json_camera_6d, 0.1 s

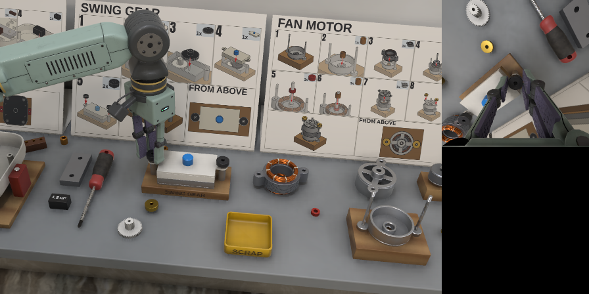R -135 7 954, -5 78 62, -72 -46 53, 25. Camera 686, 5 -78 -62
{"arm": {"position": [-0.135, 0.007, 0.954], "rotation": [-0.697, 0.422, -0.580, -0.716, -0.460, 0.525], "gripper": 0.025}}

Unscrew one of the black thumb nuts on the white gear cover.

{"arm": {"position": [-0.135, 0.007, 0.954], "rotation": [-0.354, 0.571, -0.741, -0.934, -0.254, 0.250], "gripper": 0.015}}
